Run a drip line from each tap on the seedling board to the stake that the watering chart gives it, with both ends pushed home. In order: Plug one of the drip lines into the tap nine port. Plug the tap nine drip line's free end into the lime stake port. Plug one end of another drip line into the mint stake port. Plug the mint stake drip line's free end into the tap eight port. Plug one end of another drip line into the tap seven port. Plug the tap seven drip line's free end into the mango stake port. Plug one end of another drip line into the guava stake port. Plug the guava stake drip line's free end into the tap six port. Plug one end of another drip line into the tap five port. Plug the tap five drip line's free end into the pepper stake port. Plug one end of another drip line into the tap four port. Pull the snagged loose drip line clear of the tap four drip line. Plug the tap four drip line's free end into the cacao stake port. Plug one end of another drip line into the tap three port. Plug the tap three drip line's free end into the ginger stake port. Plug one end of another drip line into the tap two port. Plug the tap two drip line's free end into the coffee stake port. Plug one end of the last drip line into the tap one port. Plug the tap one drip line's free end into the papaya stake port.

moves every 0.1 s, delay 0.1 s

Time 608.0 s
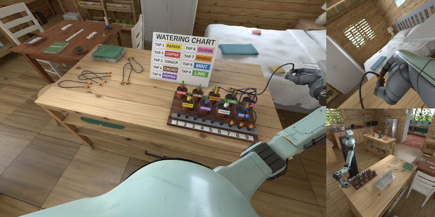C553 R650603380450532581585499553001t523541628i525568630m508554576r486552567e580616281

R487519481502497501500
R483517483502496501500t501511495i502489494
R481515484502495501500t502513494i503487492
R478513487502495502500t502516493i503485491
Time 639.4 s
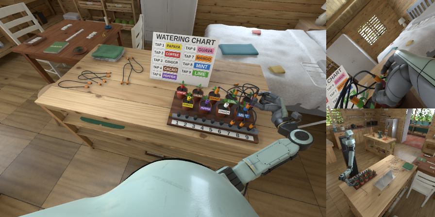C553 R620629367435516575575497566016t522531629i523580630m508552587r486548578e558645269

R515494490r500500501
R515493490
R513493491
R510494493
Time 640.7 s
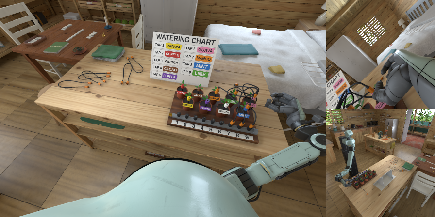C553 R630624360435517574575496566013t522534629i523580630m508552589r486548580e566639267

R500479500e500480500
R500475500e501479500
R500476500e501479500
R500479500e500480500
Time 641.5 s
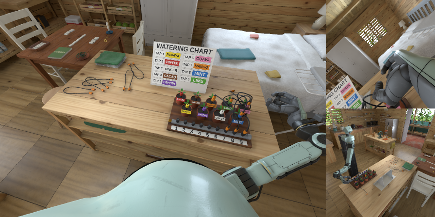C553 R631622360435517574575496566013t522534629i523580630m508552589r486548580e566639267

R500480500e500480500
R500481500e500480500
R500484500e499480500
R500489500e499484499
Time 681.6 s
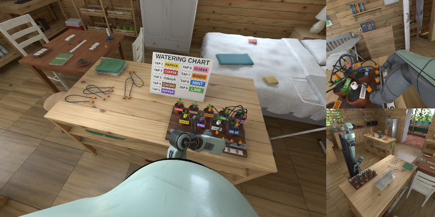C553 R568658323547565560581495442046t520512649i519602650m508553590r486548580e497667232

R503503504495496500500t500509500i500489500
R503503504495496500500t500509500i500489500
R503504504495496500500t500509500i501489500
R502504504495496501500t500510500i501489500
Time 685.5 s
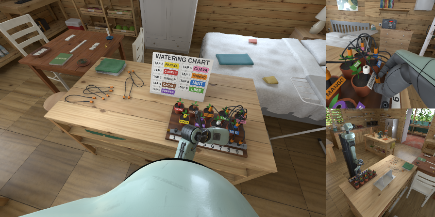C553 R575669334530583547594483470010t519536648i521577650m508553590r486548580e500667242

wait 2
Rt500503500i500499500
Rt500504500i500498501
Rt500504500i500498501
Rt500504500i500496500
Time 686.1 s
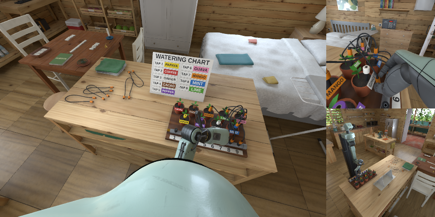C553 R575669334530583547594483470007t519538648i521576650m508553590r486548580e500667242

Rt500504500i501494500
Rt500504500
Rt500501500i500499500
Rt501505499i501494498m500500499r500500499
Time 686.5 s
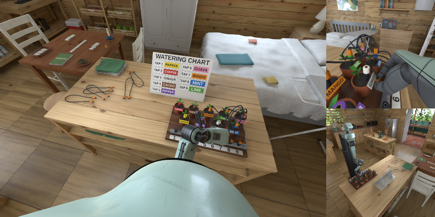C553 R575669334530583547594483470001t519541649i521572651m508552590r486548580e500667242

Rt501510497i501489496m500500496r500500497
Rt501515495i502485495r500500496
R500500501m500500496r500500496
R500500502500500500500t503514496i502486496m500500496r500500497
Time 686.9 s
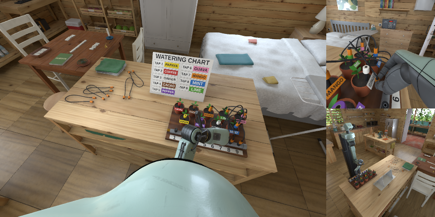C553 R575669334530583547594483470000t518544648i522569649m508553587r486548577e500667242

Rm500500496r500500497
Rm500500496r500501497
Ri502488495m500500496r500501497
Rm500500496r500501497
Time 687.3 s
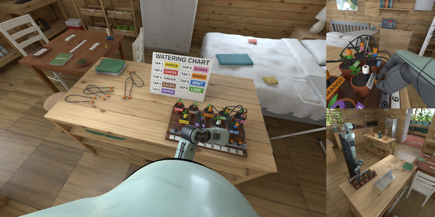C553 R575669334530583547594483470000t517546648i522567650m508553582r486549573e500667242

hold
Rm500501497r500501497
hold
hold
R500500501500500500500m500500499r500502499
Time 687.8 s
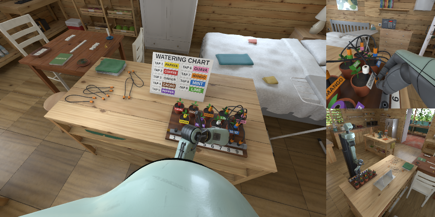C553 R575669334530583547594483470000t517546648i522567649m508554577r486550568e500667242

hold
hold
R500500501
R500500500
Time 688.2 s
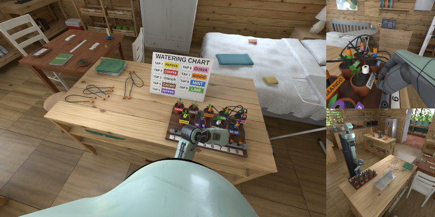C553 R575669334530583547594483470000t517546648i522567649m508554576r486552567e500667242

hold
hold
hold
R500500500
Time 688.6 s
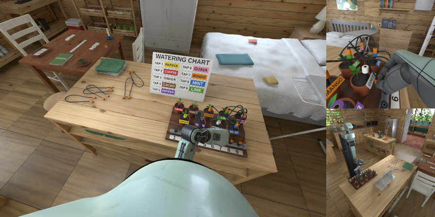C553 R575669334530583547594483470000t518547648i522567649m508554576r486552567e500667242

hold
hold
hold
Rt502510497i502491497
Rt501504499i501496499
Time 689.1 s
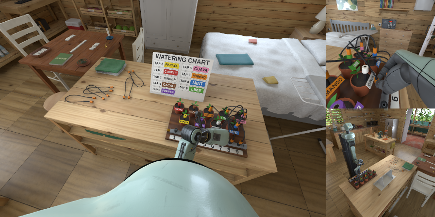C553 R575669333530583547594483470000t518547648i522566649m508554576r486552567e500667242

Rt500499500i500501500
hold
Rt500499500
Ri500501500
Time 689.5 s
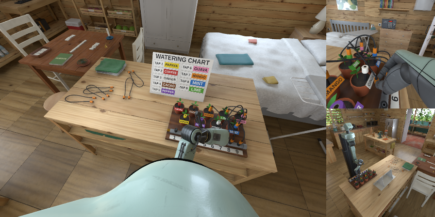C553 R575669333530583547594483470000t518545648i522568649m508554576r486552567e500667242

Rt500498500i499503500
Rt501493500i499507500m500500502r500499503
Rt502492500i499507500m500497505r500499506
Ri499504501m500500506r500499506
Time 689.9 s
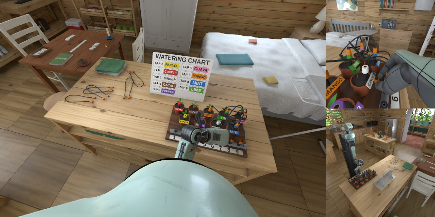C553 R575669333530583547594483470001t518542648i521571649m508554576r486552568e500667242

Ri500502501m500500504r500499506
Rt500499501m500500508r500498505
Ri500501501r500498505
R500499502i499501500m500500506
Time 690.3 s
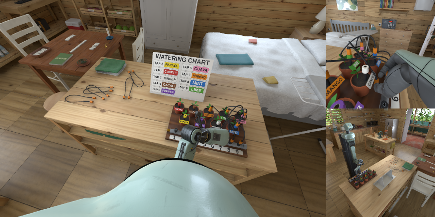C553 R575669333530583547594483470009t519536648i521576650m508552583r486550576e500667242

R501499503
R501499503501501501500r500500501
R501499502501502502500
hold
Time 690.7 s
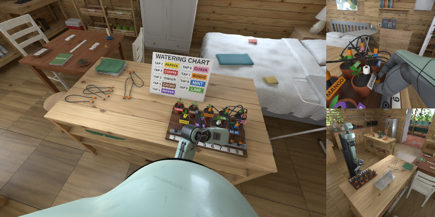C553 R575669334530583547594484469009t519536649i521576650m508552589r486549579e500667243

R500499502501501501500
R500499502501501501500m499500501
R500499503
Rt502501500
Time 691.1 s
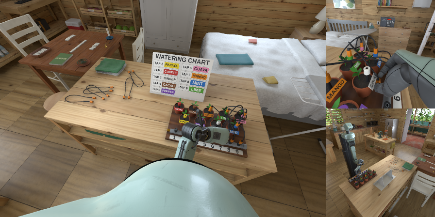C553 R575669335529583548593486467009t518536649i521576650m508552589r486549580e501667244

R501499502
hold
Rt503500500i500499500
Rt504500500
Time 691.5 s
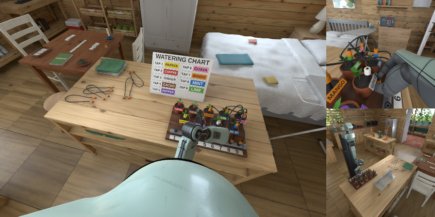C553 R576669335529583548593486467008t517537649i521577650m508552590r486549580e501667245

hold
Rt505500500
Rm500501500
Rt505500500
Rt506500500
hold
R500500501
Rt506500500
R500500500t506500500
Rm501500500
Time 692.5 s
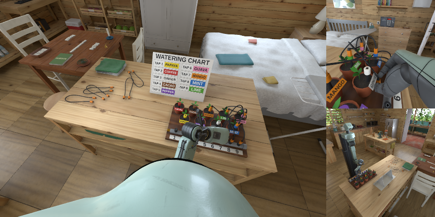C553 R575669335529583548593486467008t519537648i521576650m508553590r486549580e501667245

R501500500
R501499500
hold
Rt504500501
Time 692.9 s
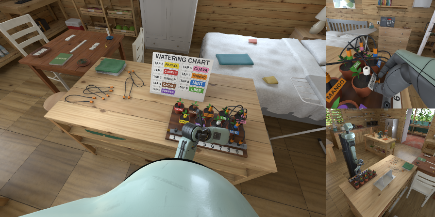C553 R575669335529583548593486467008t521536648i521576650m509553590r486549580e501667244

hold
Rt503500501m499500500
hold
Rt503499500
Rt502499500
Ri500501500
Rt502498500m500499500
R501500501499500500500
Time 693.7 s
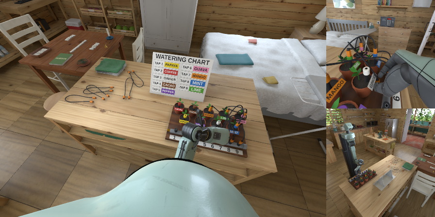C553 R575668335529583548593486467008t521537649i521575650m508553590r486549580e501667244

Rt502498500i500502500
R501500501498499499500
R501500500497499498500t501499500
R501501500497499497500
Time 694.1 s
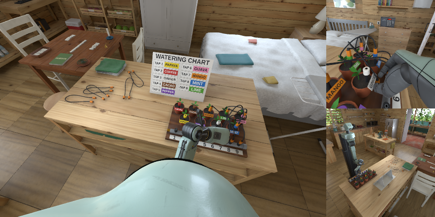C553 R576668335529584546594485468010t521535649i521576650m508552590r486549580e501667245

R501502500496499497500i499501500
R501502500496498498500
R500501500496498498500t499500500
R500502500496499497500t499501500m500501500
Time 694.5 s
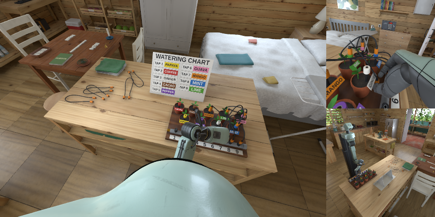C553 R576669334531585542594480471010t521535649i521577650m508552590r486549580e501667244

R500503500496499497500
R500503500496498497500t499501500
R501503500497498497500t499500500
R501503501497498497500i500499500
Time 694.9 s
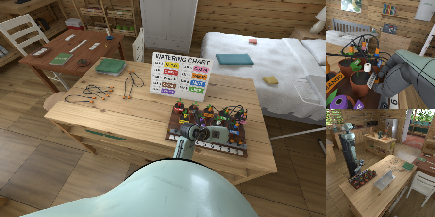C553 R576670334535586538593474474010t520536648i520577650m508553590r486549580e501667244

R500503501496499497500
R500504501497499497500
R501504502497498498500
R501504503498499499500
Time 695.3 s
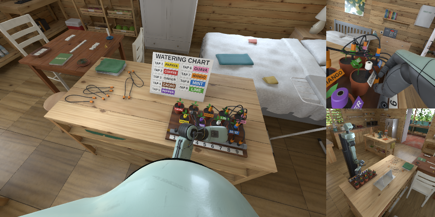C553 R577671334538586534592468478010t520536648i521577650m508553590r486549580e500667244

R501504503499500499500m500499500
R501503503
R500503503
R500503503
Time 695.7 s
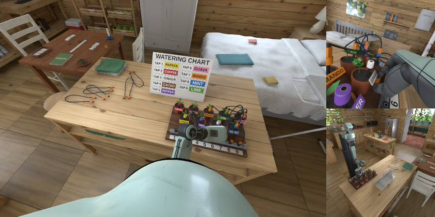C553 R577672335540586532591465479010t520535649i521577650m508553590r486549580e501667244

hold
R500503502m500499499
hold
R500500500500500500500m500499498
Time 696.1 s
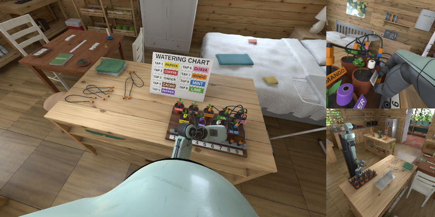C553 R577672336540586532591465479010t519535649i521577650m508553591r486549580e501667245

hold
hold
Ri500501500
hold
hold
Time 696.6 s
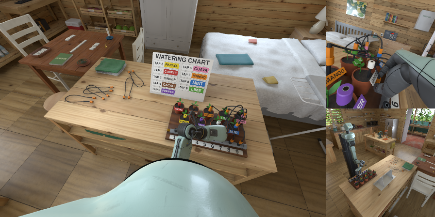C553 R577672335540586532591465479010t520535649i521577650m508552590r486549580e501667245

hold
Rt500501500i500498500
R500501501t500504500i500495500m500500499
R500501502m500500501
R499502502t500504500i501495500m500500501
Rt500504500i501494500
Rt500504500i501494500m500500499
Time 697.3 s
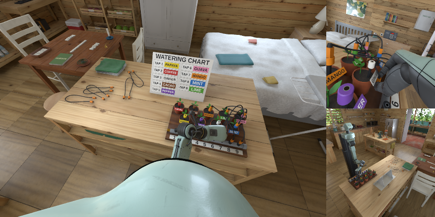C553 R577672336541586532591465479004t520540649i521573651m508553591r486549580e501667245

Rt500501500i501497499
Rt500505499i501492498m500499498r500500499
Rt501510497i502489496m500499496r500500496
Rt501512496i502487496
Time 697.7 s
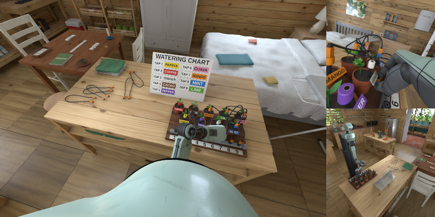C553 R577672336541586532591465479002t519541649i521570651m508553590r486549579e501667245

Rm500500496r500500496
R500501502t501511497m500500496r500500497
Rr500500497
Rm500500496r500501497
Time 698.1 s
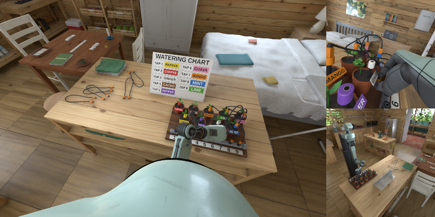C553 R577672336541586532591465479001t519541648i521569650m508554586r486549574e501667245

hold
Rt502512497i502488496m500500496r500501497
R499501500i502487496r500501497
R499501499m500500497r500501497
R499501499m500500497r500501498
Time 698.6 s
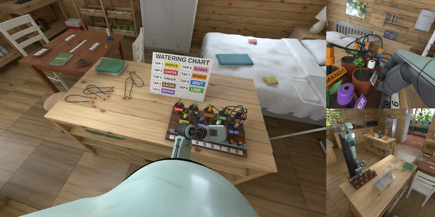C553 R576672336540586532591465479001t518541649i521569650m508554581r486550570e501667245

R499500498t502509497i502491497m500500497r500501498
R498499497t502506498i501494498m500500497r500501500
R497498497m500499499r500500501
R497497497m500499501r500499502
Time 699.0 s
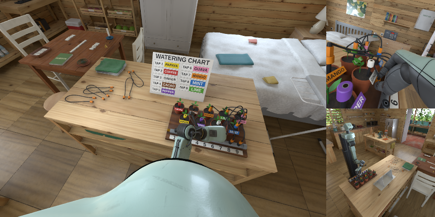C553 R576672335540586532591465479002t518541649i522569650m508554578r486551567e500667243

R498496497r500499502
R499495498
R499494499
R499495499
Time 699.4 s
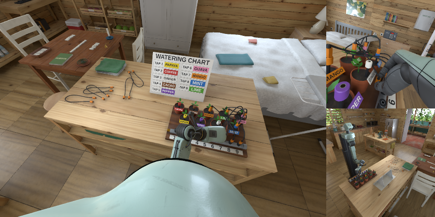C553 R575670333540586532591465479001t519540649i522569650m508553579r486551570e500667243

R500496499
R500497500
R500498500
hold
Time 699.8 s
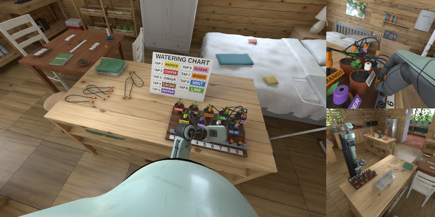C553 R575668333540586532591465479001t519540649i522569650m508553579r486551570e500667243

hold
hold
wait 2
R500499500500500501500t501508498i501492498
R500497500500500502500t501509498
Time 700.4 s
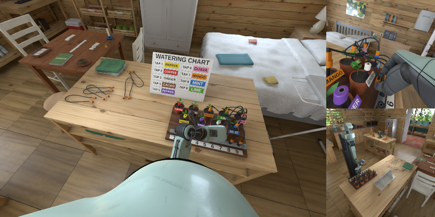C553 R575668333540586532591465479001t519540649i522569650m508553579r486551570e500667243

R500496499500500502500m500500499r500500499
R499495498500500503500
R499494497501500505500r500501499
R500493496501500506500
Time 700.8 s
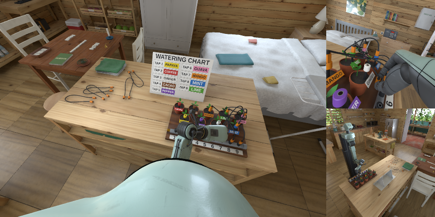C553 R574666333537587532593469479001t518541649i522569651m508553578r486551569e501667245

R500493495500499506500
R499493495500499506500
R498494494500500507500
R498495494500500507500
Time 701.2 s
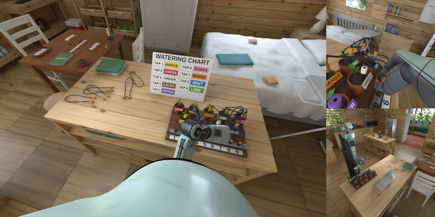C553 R574664331529590533595477480001t518541649i522569651m508553578r486551569e502667247

R499496494500500506500
R499496494501500506500
R498497494500500506500
R498497496500499505500
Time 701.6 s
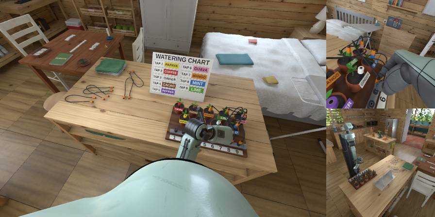C553 R573662328519592534597487480001t518541649i522569651m508553578r486551569e503667249

R499497497500499503500
R500498497500500502500
hold
hold
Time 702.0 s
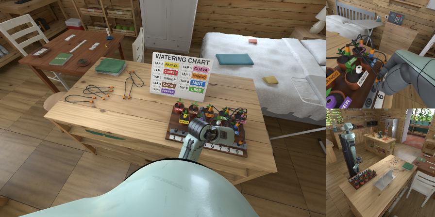C553 R572661326514593535598493480001t518541649i522569651m508553578r486551569e504667250

hold
R499501500
R499502500501500500500
R500503500
R500503500502500499500
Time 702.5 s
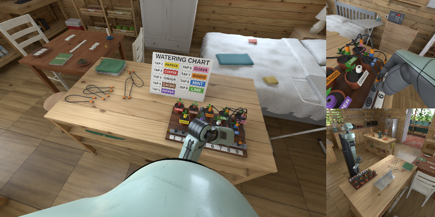C553 R572662326514593535598493480001t518541649i522569651m508553578r486551569e504667250

R500504500502500499500
R499506500502500499500
R499506500
R499506500
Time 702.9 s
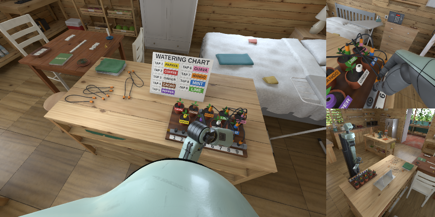C553 R572664327515591538598492480001t518541649i522569651m508553578r486551569e502667247

R500505501
R500504501
hold
R499502500
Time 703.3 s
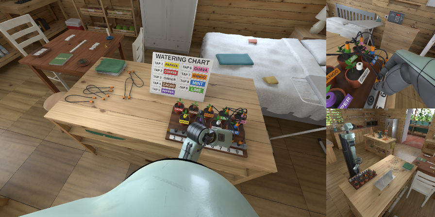C553 R572666327515591538598492480001t518541649i522569651m508553578r486551569e501667245

hold
hold
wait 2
R500500499t502510497i502489496m500500499r500500499
R501500499m500501498
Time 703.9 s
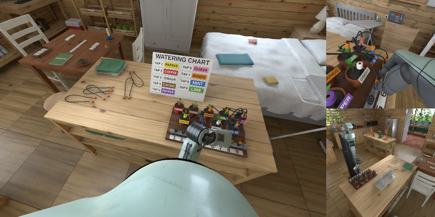C553 R572666327515591538598492480001t518541649i522569651m508553578r486551569e501667245

R501501499
R500502499t502511497
hold
R500501500
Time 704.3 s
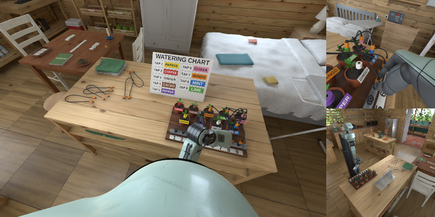C553 R572667327515591538598492480001t518541649i522568650m508554576r486551568e501667245

R500501501
R500502501
R500502500
R500502499
